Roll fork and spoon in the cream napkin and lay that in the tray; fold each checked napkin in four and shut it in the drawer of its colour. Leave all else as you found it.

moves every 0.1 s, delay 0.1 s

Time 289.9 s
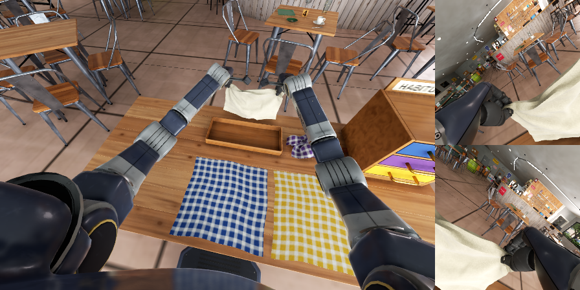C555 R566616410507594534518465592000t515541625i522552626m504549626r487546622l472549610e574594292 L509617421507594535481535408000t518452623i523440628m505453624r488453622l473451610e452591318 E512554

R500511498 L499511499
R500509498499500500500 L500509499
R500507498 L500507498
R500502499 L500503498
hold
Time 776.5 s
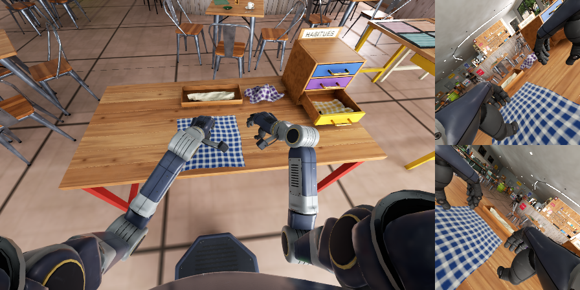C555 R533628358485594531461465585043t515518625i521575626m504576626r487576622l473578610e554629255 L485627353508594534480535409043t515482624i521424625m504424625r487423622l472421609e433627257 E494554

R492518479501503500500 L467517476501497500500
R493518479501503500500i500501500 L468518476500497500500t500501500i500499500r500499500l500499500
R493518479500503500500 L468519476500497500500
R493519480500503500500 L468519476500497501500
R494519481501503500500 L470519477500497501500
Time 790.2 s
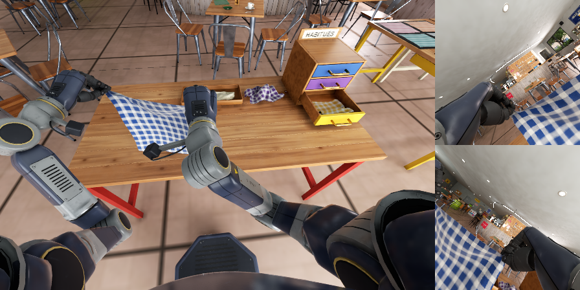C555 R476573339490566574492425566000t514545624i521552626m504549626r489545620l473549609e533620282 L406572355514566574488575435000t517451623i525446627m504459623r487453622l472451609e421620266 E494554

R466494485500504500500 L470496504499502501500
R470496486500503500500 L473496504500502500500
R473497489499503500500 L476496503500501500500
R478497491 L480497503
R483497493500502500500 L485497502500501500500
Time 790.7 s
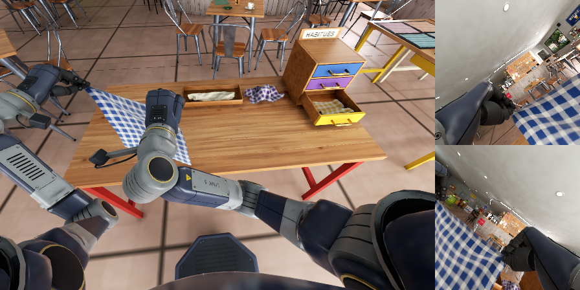C555 R460571333495567574495426567000t514545624i521552626m504549626r489545620l473549609e518613286 L391571357516567573486574435000t517451623i525446627m504459623r487453622l472451609e413615270 E494554

R491498496 L491498501
R497499498
hold
L502498499
hold
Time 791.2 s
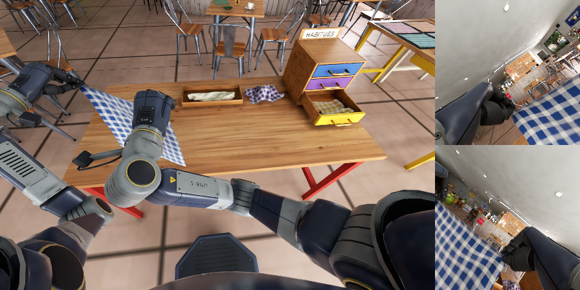C555 R457571332496567574496426567000t514545624i521552626m504549626r489545620l473549609e516611286 L389571358517567572485574435000t517451623i525446627m504459623r487453622l472451609e411613271 E494554

hold
hold
R502499498
L502498499
hold
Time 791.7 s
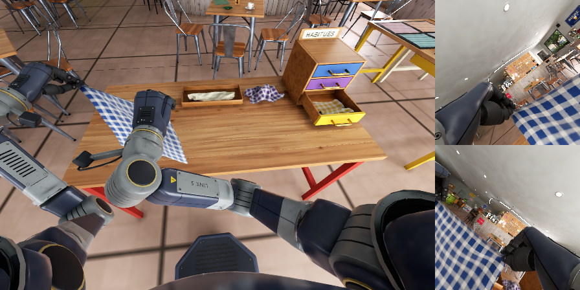C555 R457571332496567574496426567000t514545624i521552626m504549626r489545620l473549609e516611286 L389570358517567573485574435000t517451623i525446627m504459623r487453622l472451609e411613271 E494554

hold
hold
hold
hold
hold
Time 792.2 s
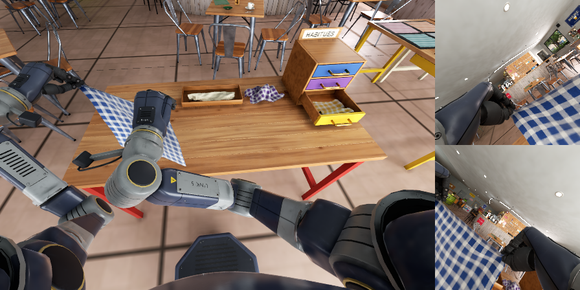C555 R457571332496567574496426567000t514545624i521552626m504549626r489545620l473549609e516611286 L389570358517567573485574435000t517451623i525446627m504459623r487453622l472451609e411613271 E494554

hold
hold
hold
hold
hold
hold
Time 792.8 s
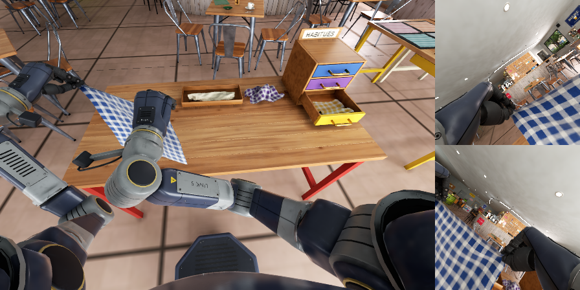C555 R457571332496567574496426567000t514545624i521552626m504549626r489545620l473549609e516611286 L389570358517567573485574435000t517451623i525446627m504459623r487453622l472451609e411613271 E494554

hold
B500501495
B501503486
L501499499 B502505477
B503507468
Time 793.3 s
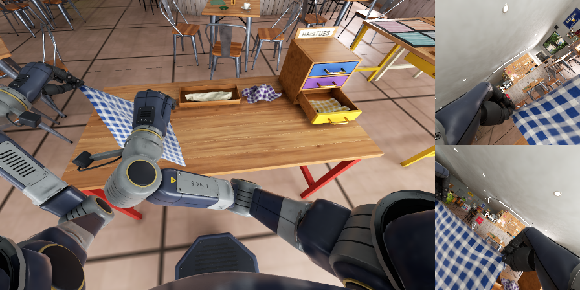C555 R457571332496567574496426567000t514545624i521552626m504549626r489545620l473549609e516611286 L389570358517567573485574435000t517451623i525446627m504459623r487453622l472451609e411613271 E494554

B504509460
B504511452
B505512444
Rt504527487 B506513438
B506515433
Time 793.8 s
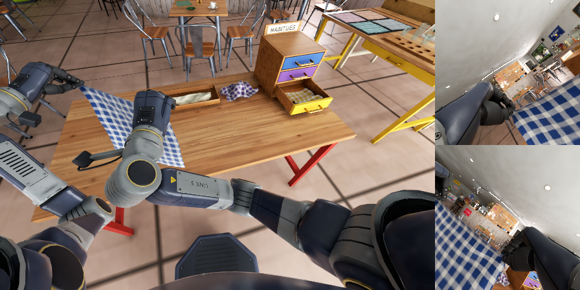C555 R457571332496567574496426567000t515545624i521552626m504549626r489545620l473549609e516611286 L389570358517567573485574435000t517451623i525446627m504459623r487453622l472451609e411613271 E494554

B507516428
B507516423
B508517421
L502499499 B508517420
B508517419
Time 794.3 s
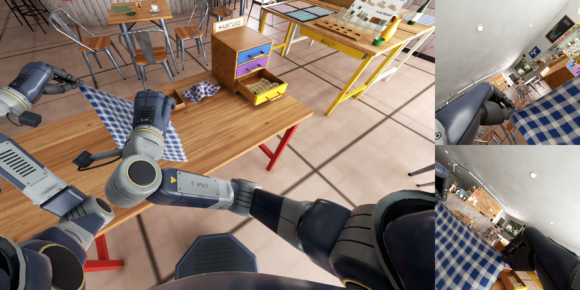C555 R457571332496567574496426567000t515545624i521552626m504549626r489545620l473549609e516611286 L389570358517567573485574435000t517451623i525446627m504458623r487453622l472451609e411613271 E494554

B507517419
B507517421
B507517423
B507516427
B507515431
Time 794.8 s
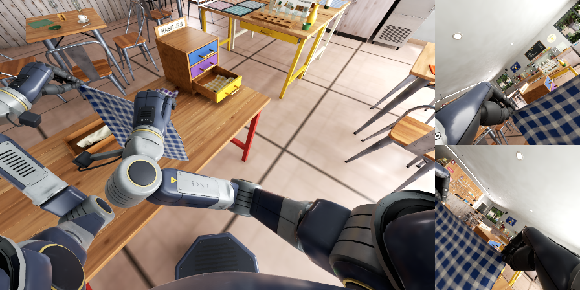C555 R457571332496567574496426567000t515546624i521553626m504549625r489545620l473549609e516611286 L389570358517567572485574435000t517450623i525446627m504458623r487453622l472451609e412613271 E494554

B506514437
B505512443
B505510451
B504509458
B503508466
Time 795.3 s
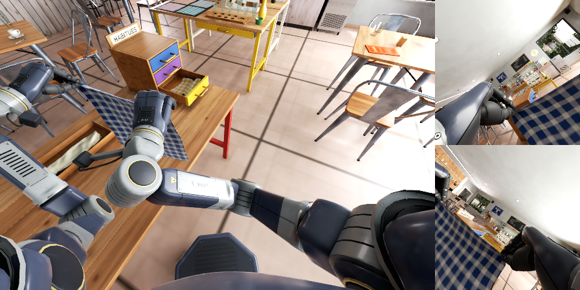C555 R457571331496567574496426567000t515546624i521553626m504549625r489545620l473549609e516611286 L389570358517567572485574435000t517450623i525446627m504458623r487453622l472451609e411613271 E494554

B502506475
B501503484
hold
hold
hold
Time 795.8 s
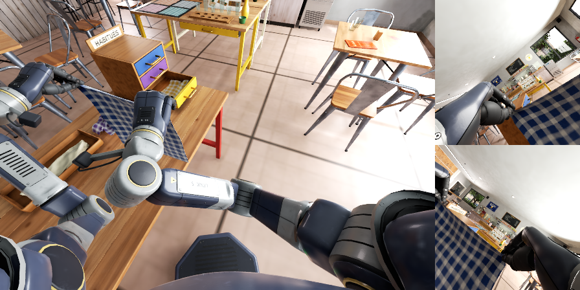C555 R457571331496567574496426567000t515546624i522553626m504549625r489545620l473549609e516611286 L389570357517567573485574435000t517450623i525447627m504458623r487453622l472451609e411613271 E494554

hold
hold
L501499499
hold
hold
